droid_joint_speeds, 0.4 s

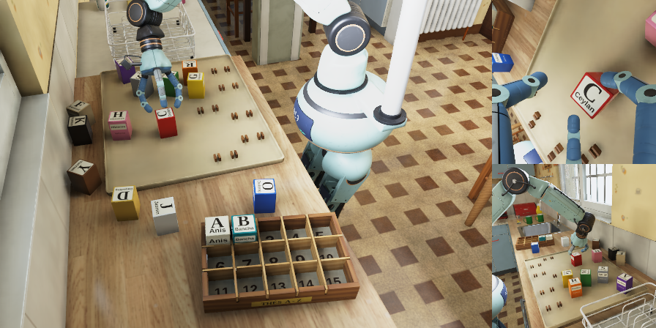R joints 15 40 89 43 68 50, 538 13 110, -1 64 -77, 2 -77 -64, 73, tips 0 -45 147, 39 22 147, -39 22 147. Torso joints 322. Base. Camera 574 990 764, -20 -70 -68, -96 27 0

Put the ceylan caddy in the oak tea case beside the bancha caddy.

[0.01, 0.02, 0.00, 0.00, -0.01, -0.02, 0.48, 0.000, 0.000, 0.000, 0.000, 0.000, 0.000, 0.000, 0.000, 0.000, 0.000, 0.000, 0.000, 0.000]
